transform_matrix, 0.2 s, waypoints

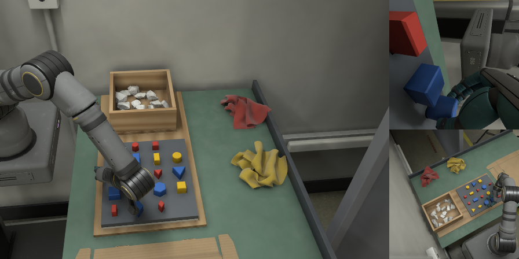R 347 -114 62, 19 70 -69, -95 31 5, 30, tips 12 17 104, 18 59 105, 4 60 105. Base. Camera 421 -851 897, 15 72 -67, 99 -16 5
matrix: -0.245 -0.951 0.189 0.347 -0.649 0.306 0.696 -0.114 -0.720 0.048 -0.692 0.062; gripper: 0.030; thumb: 0.012 0.017 0.104; index: 0.018 0.059 0.105; middle: 0.004 0.060 0.105
base: 0.000 0.000 0.000

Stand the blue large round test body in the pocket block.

matrix: -0.246 -0.951 0.188 0.347 -0.645 0.306 0.700 -0.115 -0.723 0.051 -0.689 0.054; gripper: 0.015; thumb: 0.014 0.029 0.102; index: 0.018 0.051 0.104; middle: 0.004 0.056 0.105
